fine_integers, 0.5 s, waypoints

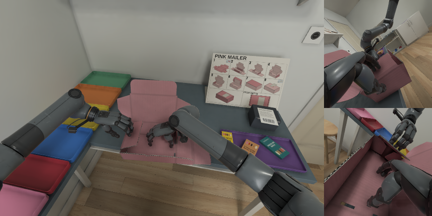R 560 84 798, 1 1 -100, 4 100 1, 80, tips 17 -2 123, 28 94 124, 6 95 124, -17 95 121. L 535 248 870, 3 -45 -89, -5 89 -45, 49, tips 17 -14 124, 26 -79 125, 6 -82 125, -15 -79 121. Base. Head 9 41. Camera 129 12 1402, 75 11 -66, 15 -99 0
56012,8360,79761,703,31298,121,8021,1685,-242,12331,2785,9352,12447,560,9506,12361,-1685,9452,12134,53512,24779,87048,-903,30354,-7172,4948,1702,-1424,12359,2646,-7892,12474,560,-8151,12485,-1548,-7936,12121,0,0,0,1504,7203

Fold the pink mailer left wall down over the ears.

55932,8044,78343,679,31431,-83,7800,1694,-60,12422,2780,9395,12446,560,9375,12487,-1652,9473,12131,53631,24448,85568,-937,30452,-7053,4663,1715,-1424,12361,2685,-7853,12471,560,-7651,12484,-1583,-7913,12119,1,2,6,1514,7205
